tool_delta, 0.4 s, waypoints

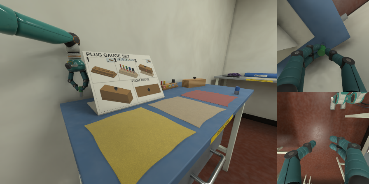R 372 60 -178, 0 100 1, -70 -1 72, 36, tips 0 -27 146, 12 26 147, -12 26 147. L -318 121 578, 3 100 2, -100 3 0, 9, tips 0 13 145, 12 -14 147, -12 -12 146. Base. Head 46 14. Camera 1065, 0 25 97, 100 0 0

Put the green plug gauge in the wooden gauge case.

R500500500500500500501t500500500i500500500m500500500 L523517494500502500491t500484493i500515494m500511495 B500500500
